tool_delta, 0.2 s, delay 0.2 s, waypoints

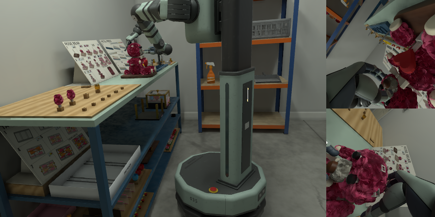R -228 61 1731, -15 97 19, -80 -1 -60, 60, tips 12 -10 103, 13 89 104, 6 37 63, -8 34 55. L -129 82 1671, -97 -1 24, -24 1 -97, 33, tips 13 -16 104, 20 -62 106, 5 -62 105, -8 -34 55. Base. Camera 1026, -2 28 96, 100 7 0

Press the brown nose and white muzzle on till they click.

R501499500500500500499t500500500i500501500m500499499r500500499 L500501504501500500495t499498500i500502500m500502500r500500501 B500500500
